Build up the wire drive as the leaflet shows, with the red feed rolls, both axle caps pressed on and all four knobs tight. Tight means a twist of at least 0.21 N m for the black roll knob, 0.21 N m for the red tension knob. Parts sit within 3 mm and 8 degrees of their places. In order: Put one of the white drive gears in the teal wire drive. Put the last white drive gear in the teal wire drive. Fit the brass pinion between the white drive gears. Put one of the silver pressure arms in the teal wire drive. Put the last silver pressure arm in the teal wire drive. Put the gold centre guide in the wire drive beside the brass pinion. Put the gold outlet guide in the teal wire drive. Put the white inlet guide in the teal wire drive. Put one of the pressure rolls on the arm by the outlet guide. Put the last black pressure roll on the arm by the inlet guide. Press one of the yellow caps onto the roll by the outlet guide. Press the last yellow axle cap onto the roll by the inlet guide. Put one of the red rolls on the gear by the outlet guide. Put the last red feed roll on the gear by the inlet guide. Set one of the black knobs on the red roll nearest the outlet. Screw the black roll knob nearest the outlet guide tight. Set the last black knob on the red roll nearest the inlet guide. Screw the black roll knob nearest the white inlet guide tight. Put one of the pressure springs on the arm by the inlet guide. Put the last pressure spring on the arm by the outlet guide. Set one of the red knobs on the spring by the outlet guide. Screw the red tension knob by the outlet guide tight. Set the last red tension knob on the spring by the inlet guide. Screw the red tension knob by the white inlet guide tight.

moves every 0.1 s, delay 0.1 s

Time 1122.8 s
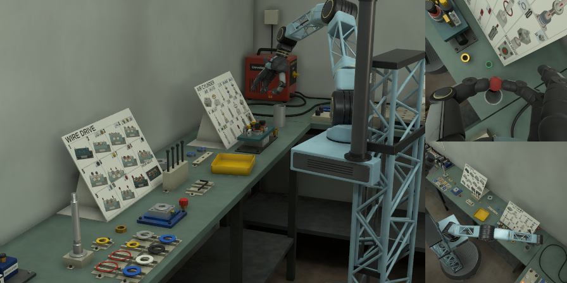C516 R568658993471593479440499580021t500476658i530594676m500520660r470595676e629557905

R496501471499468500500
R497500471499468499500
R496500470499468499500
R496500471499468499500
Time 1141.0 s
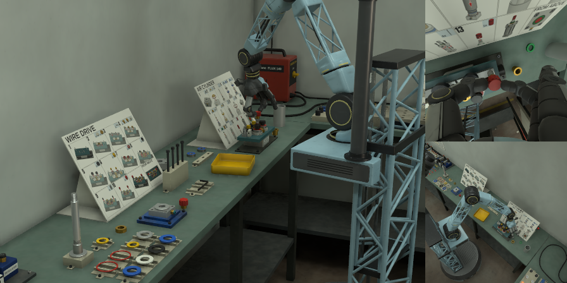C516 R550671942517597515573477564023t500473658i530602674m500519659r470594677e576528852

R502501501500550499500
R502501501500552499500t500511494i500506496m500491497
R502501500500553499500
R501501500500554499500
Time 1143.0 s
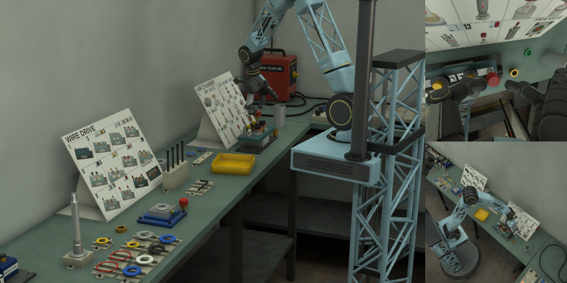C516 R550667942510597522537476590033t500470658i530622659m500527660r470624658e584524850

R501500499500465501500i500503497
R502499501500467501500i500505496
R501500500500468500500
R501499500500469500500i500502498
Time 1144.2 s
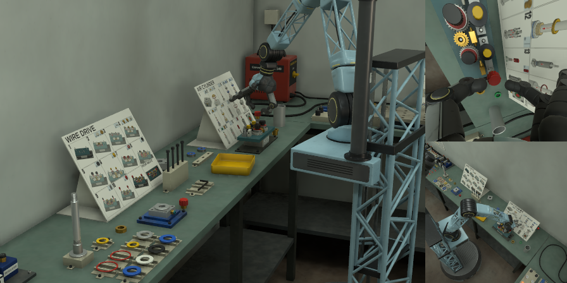C516 R550667942480597512414476546033t500470658i530625657m500527660r470625657e614523863

R501501501499464500500
R500501501499462500500
R500501501499459500500
R500500501499456500500
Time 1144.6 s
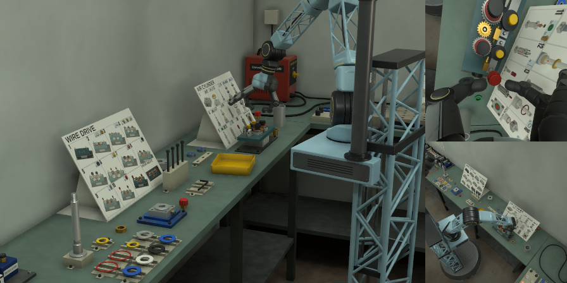C516 R550667942477597501403477499033t500470658i530625657m500527660r470625657e623526871

R500500501499454500500
R500501501499451500500
R500501501499449500500
R499501501499447500500
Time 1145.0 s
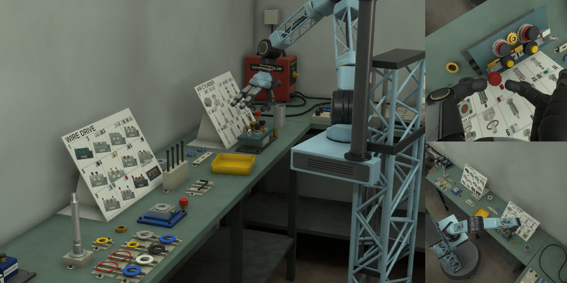C516 R550667942482597485429477434033t500470658i530625657m500527660r470625657e631535883

R499503500499447499500
R499506499500447499500e499527527
R498508498500451499500t500504500m500497500e497524523
R500509498500460499500t500505500m500495500e495518517
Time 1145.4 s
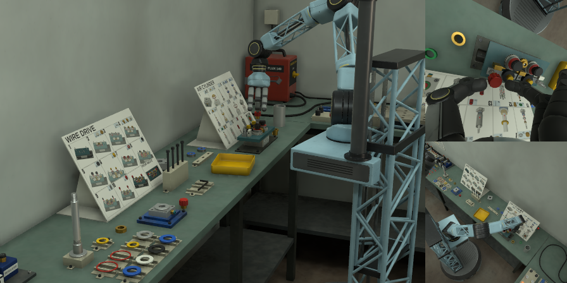C516 R550669942501597476507476403033t500471658i530625657m500527660r470625657e633549898

R500507498500473499500e494510510
Rt500504500m500495500
R499501498500498500500t500498500m500495500
Rt500500499i500499501m500497499r500499501
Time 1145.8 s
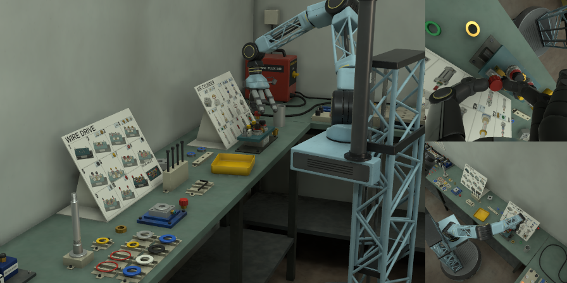C516 R550671941507597478531476408026t500474658i530625657m500523660r470625657e632551900

Rt500504497i500494505m500493496r500495505
Rt500508496i500493506m500489494r500493506
Ri500493506r500492506
R499501499500508499500t500510497i500492506m500488495r500491507
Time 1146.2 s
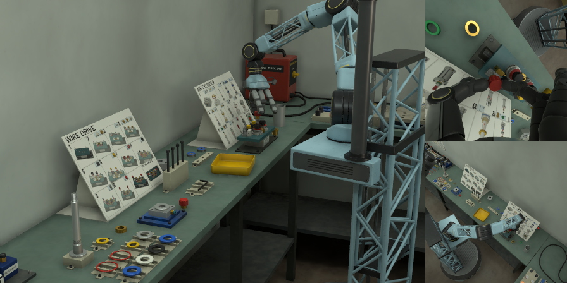C516 R550671941507597478531477408024t500473657i530618662m500520659r470616664e632551900

R499501499500521499500t500510496i500492506r500494505
R499501499500535500500i500492506r500497502
R499501499500546501500i500492505r500499501
R499501499500553500500i500492505r500498501
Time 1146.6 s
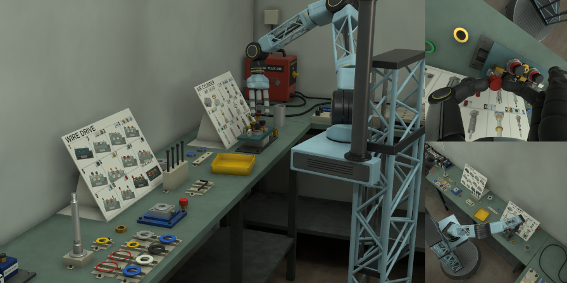C516 R550671941498597477493477403023t500474658i530611668m500520659r470609669e632548897

R499501500499555500500r500497502
R498501500499554501500i500494503
R499501500500553500500r500497502
R499501500500551500500
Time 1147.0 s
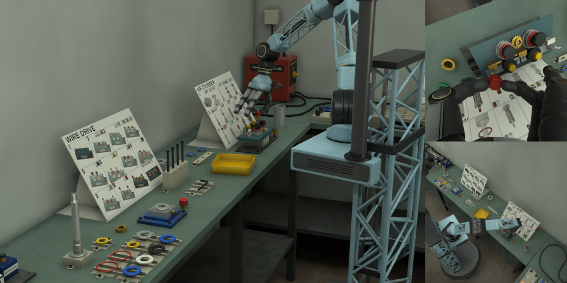C516 R549671941480597487419476447023t500474658i530601674m500520658r470606671e630536884

R499501500500548500500i500496502r500499500
R499501501500545500500i500496502
R499501501501543500500i500496502r500499500
R499501501501541500500i500497501m500490497r500496502
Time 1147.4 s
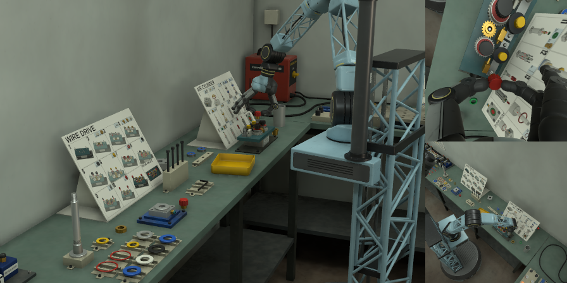C516 R549671942476597501403476504023t500474658i530598675m500520658r470604672e624529876

R499501502500539500500
R499501502500535500500i500498500r500495503
R499501502501531500500
R499501502501530500500
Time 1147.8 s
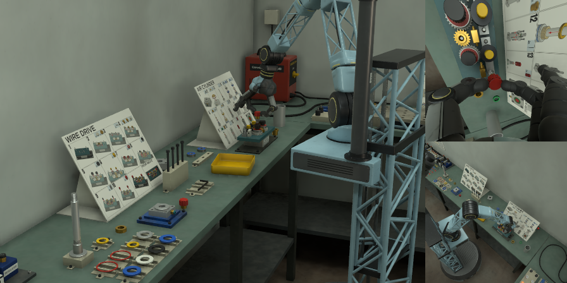C516 R549671942480597513420476556023t500473658i530594676m500519658r470600674e613524866

R499501502500530500500
R499501502500529500500
R499501502501528500500
R499501503501528499500
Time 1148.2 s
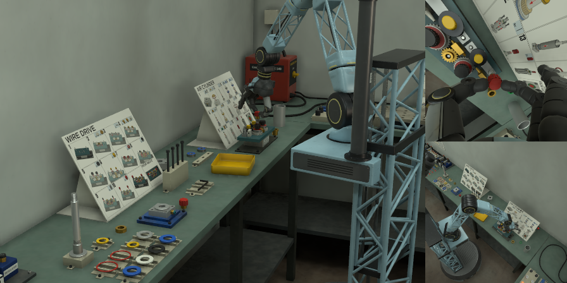C516 R550671942489597521457476587023t500473658i530594676m500519659r470599675e600522857

R499501503500529499500
R500501503500530500500
R500501502501530500500e477504493
R500501502501531499500
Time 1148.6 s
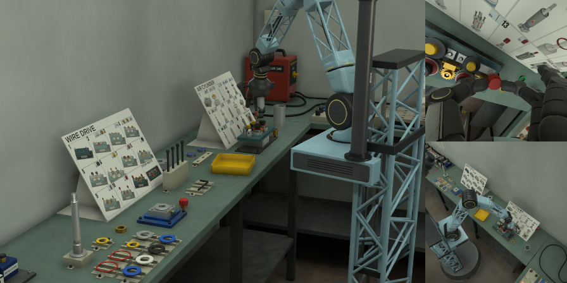C516 R550671942499597524499476597023t500473658i530594676m500519659r470599675e589523853

R500502503500535499500
R500501503500538500500
R500501502501540500500
R501501502501543499500
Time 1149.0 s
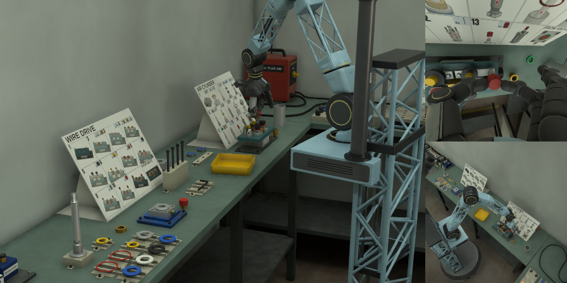C516 R550671942512597520552477582022t500473658i530594676m500519659r470599675e578526850

R501502502500546499500
R501502502500548499500t500511494m500492497r500500499
R501501502500551499500
R501502502500553499500e476519510
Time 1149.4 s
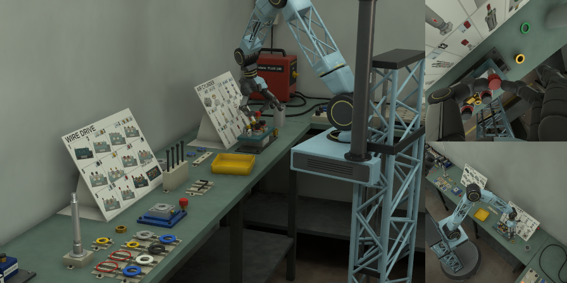C516 R551671942523597506593477527022t500473658i530594676m500519659r470598675e565533851

R502502502500554500500r500497501
R502501502500554500500
R502501501500553499500t500508496m500493498
R502501501500545499500t500503499m500497500r500501500
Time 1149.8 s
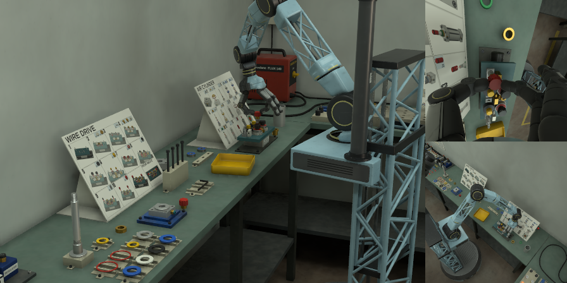C516 R550671941520597488583476450022t500474658i530594676m500519659r470596676e557540855

R502501501499533500500t500499500m500499500r500503499
R502498502499506500500m500501500
R500495502500479500500t500499500
R498492501500460500500t500498500m500501500
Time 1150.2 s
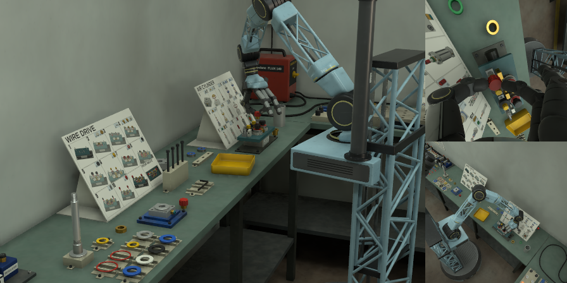C516 R551670942518597484573476436024t500473658i530594676m500520659r470598675e556542857

R498492500500449500500t500497500i500509496m500505500r500508496
R499495499500446500500t500497500i500519490m500507501r500516490
R500497499500446500500i500518490r500516490
R500499499501447500500t500499500i500516490r500515489
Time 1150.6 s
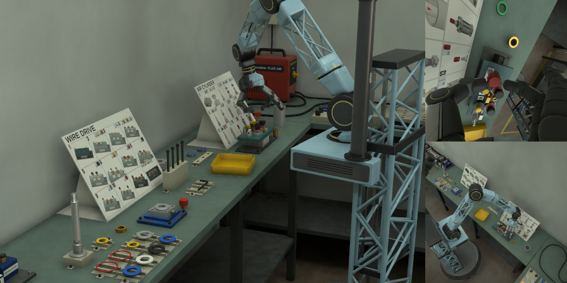C516 R550668942523597502596476514032t500470658i530609668m500526660r470611667e564533851

R500500499501448500500i500513490r500512491e528481492
R501500499501451500500i500511492r500509493
R501499499500454500500i500507494r500506495
R500499499500457500500t500501500
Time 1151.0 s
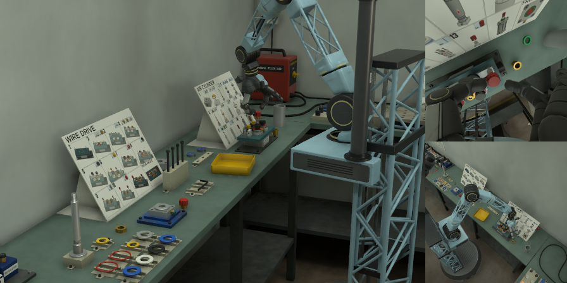C516 R550668942517597517566476571034t500470658i530622659m500527660r470623659e573528849

R500499500500461501500
R501500500500463501500i500501499
R502500500500465500500
R501500500500468500500
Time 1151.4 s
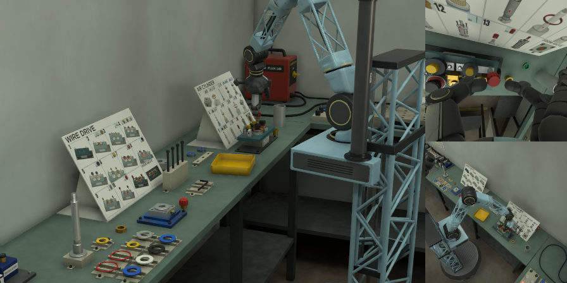C516 R550668942504597524514476596033t500470658i530624657m500527660r470624657e584523849

R501500499500470501500
R501500500500470501500
R502500500500470501500
R501500500499471501500
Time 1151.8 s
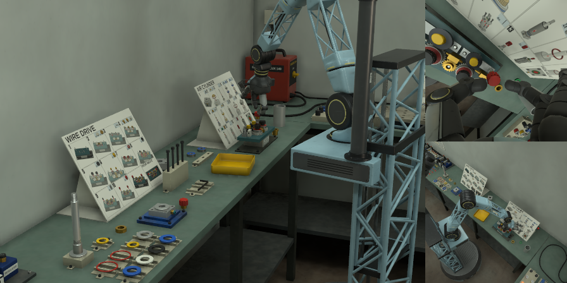C516 R550668942492597523463476589033t500470658i530624657m500527660r470624657e597521853

R501500501499472501500
R501500501499471500500
R501500501499470500500
R500500501499470501500
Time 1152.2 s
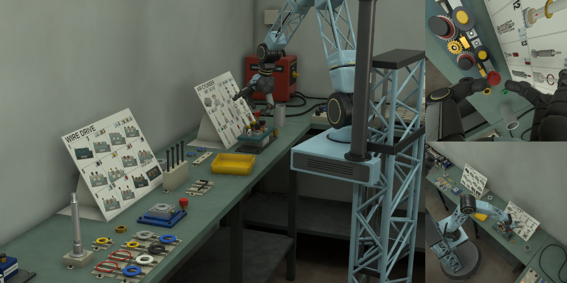C516 R550668942484597517431476568033t500470658i530624657m500527660r470624657e604521857

R501501500500469501500e527506519
R501501500500466501500
R501500501499464500500
R500500502499462500500
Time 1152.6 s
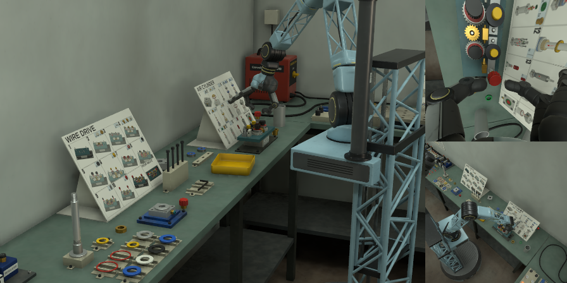C516 R550668942477597508407476526033t500470658i530624657m500527660r470624657e615523865

R500501501499459500500
R500501500499456500500
R500501501499453500500
R499501501499451500500
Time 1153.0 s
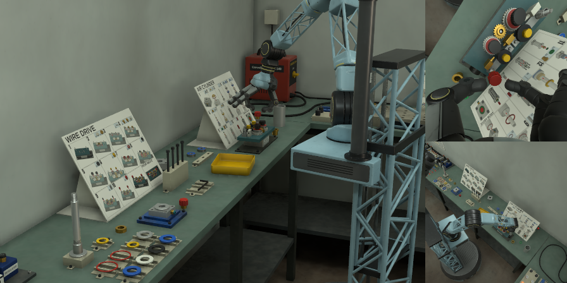C516 R550668942479597490413477456033t500470658i530624657m500527660r470624657e626531879

R499500501499449500500
R499500501499447500500
R499503500499446499500
R499507499500446499500
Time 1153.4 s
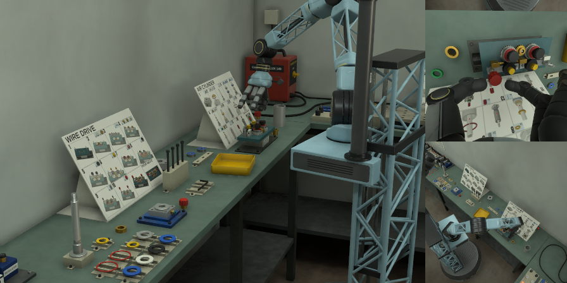C516 R550668942493597477472476407033t500470658i530624657m500527660r470624657e629541891

R499509498500452499500t500504500m500496500
R500509497500461499500t500505500m500495500
R500507498500475499500m500495500
Rt500504500m500495500
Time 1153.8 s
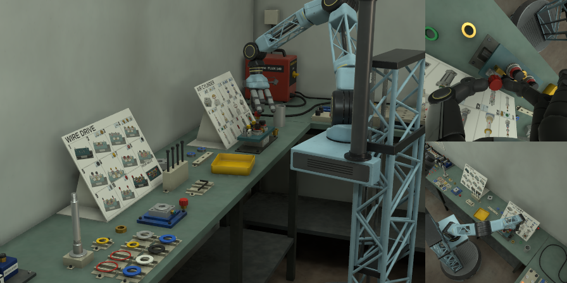C516 R550671941506597477527476407027t500473658i530624657m500524660r470624657e628547896

R500501499500499500500t500498500m500499500
Rt500501499i500498502m500495498r500498502
R500501499t500505497i500494505m500490495r500493506
Rt500508496i500493506m500487494
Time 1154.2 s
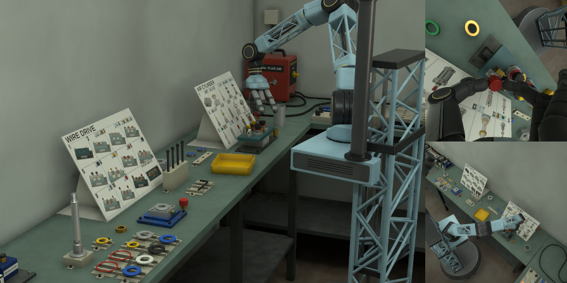C516 R550671941507597477531476408025t500473658i530623659m500521660r470623659e627548897

Ri500492506m500488494r500492506
R500500499500509500500t500509496i500492506m500487494r500492506
R499500499500522500500i500492506m500488495r500492506
R499500499500536500500i500492505r500492505e504492492
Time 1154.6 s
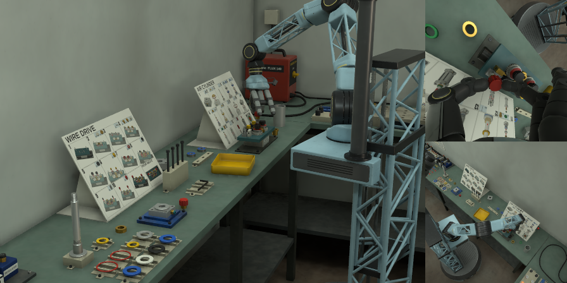C516 R550671941503597477515476404023t500473658i530613666m500520659r470613666e628546896

R499501500500547500500i500492505r500492505
R499501500500552500500i500492505r500492505
R499500500500554500500t500509496i500492505r500492505
R499500501500554501500i500492505r500492505
